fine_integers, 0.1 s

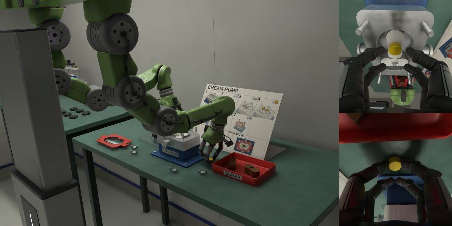R 526 -144 876, 0 34 -94, -100 -1 0, 18, tips 18 -18 146, 18 17 146, -18 7 143, -18 -9 143. L 497 11 980, -1 -30 -95, 100 0 -1, 37, tips 18 26 146, 18 -26 146, -18 -26 146, -18 25 146. Base. Camera -444 -1004 1465, 64 71 -29, 73 -68 -7
52626,-14394,87563,-20399,20258,3623,1847,1807,-1758,14642,1842,1689,14612,-1842,706,14315,-1842,-880,14342,49660,1134,97976,20609,20578,-3238,3666,1812,2621,14624,1842,-2645,14650,-1842,-2582,14635,-1842,2542,14635,0,0,0

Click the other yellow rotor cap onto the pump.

52602,-14425,88930,-20391,20243,3644,377,1807,-1358,14542,1842,1188,14511,-1842,1096,14507,-1842,-1278,14542,49481,1021,99048,20612,20569,-3227,3704,1810,2623,14619,1842,-2625,14651,-1842,-2598,14632,-1842,2489,14632,-13,6,0
